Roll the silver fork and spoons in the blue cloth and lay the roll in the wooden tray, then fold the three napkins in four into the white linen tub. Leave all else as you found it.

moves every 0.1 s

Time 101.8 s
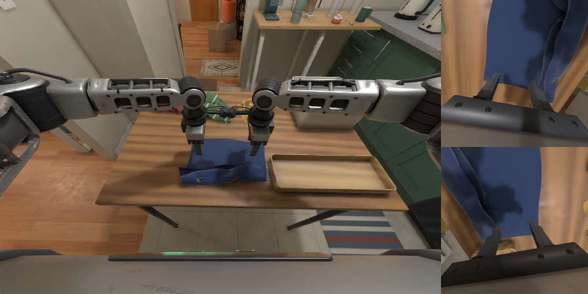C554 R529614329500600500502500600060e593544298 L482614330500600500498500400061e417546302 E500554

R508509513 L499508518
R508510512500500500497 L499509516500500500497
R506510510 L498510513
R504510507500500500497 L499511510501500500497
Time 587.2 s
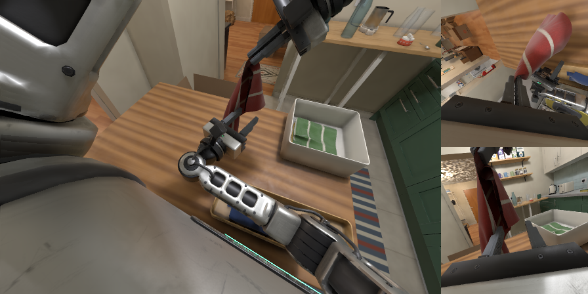C554 R521578331567491574574500433046e545591253 L518544339427568502547553430004e496491306 E529554

hold
hold
hold
hold
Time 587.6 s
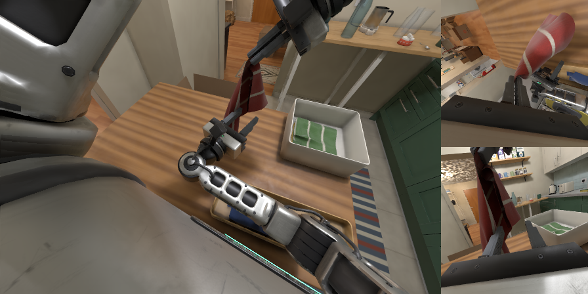C554 R521578331567491574574500433046e545591253 L518544339427568502547553430004e496491306 E529554

hold
hold
hold
hold
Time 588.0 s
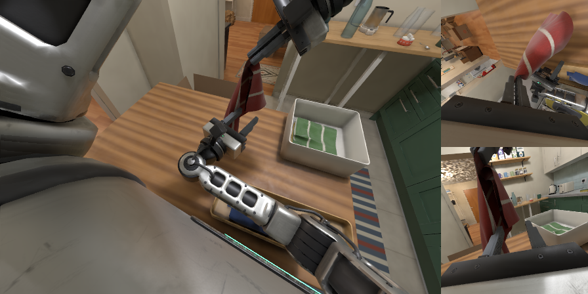C554 R521578331567491574574500433046e545591253 L518544339427568502547553430004e496491306 E529554

hold
hold
hold
hold
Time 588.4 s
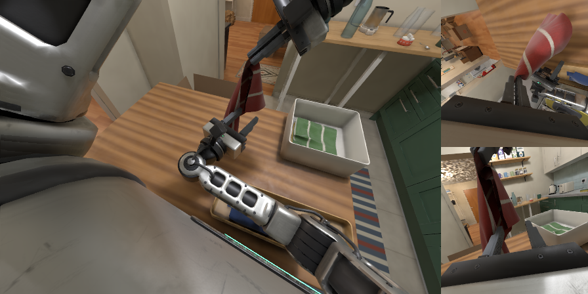C554 R521578331567491574574500433046e545591253 L518544339427568502547553430004e496491306 E529554

hold
hold
hold
hold
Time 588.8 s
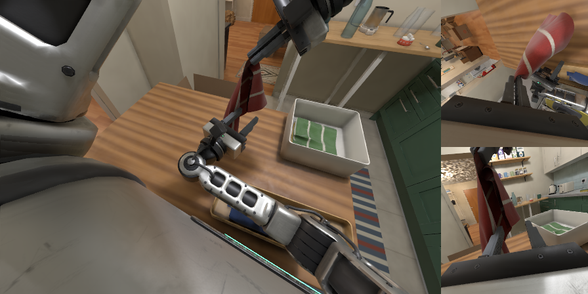C554 R521578331567491574574500433046e545590253 L518544339427568502547553430004e496491306 E529554

hold
hold
R502499505
R505498511
R506498513
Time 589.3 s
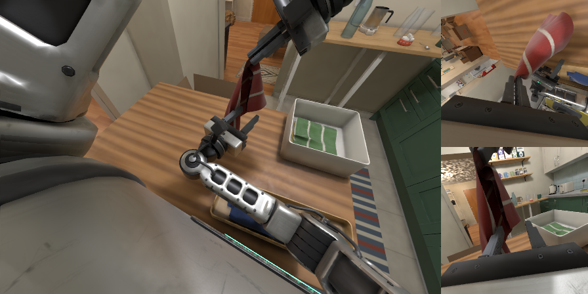C554 R522578334567491574574500433046e545590254 L518544339427568502547553430004e496491306 E529554

R506498511
R507498508
R507498506
R505499504
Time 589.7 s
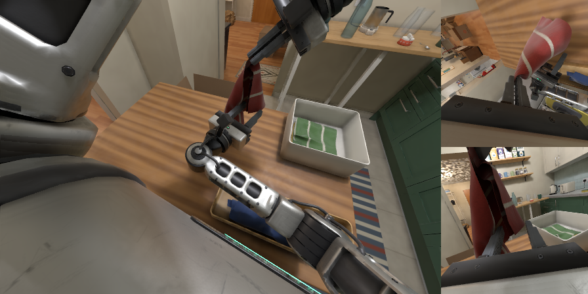C554 R525577338567491574574500433046e547589256 L518544339427568502547553430004e496491306 E529554

hold
R500500500
hold
hold
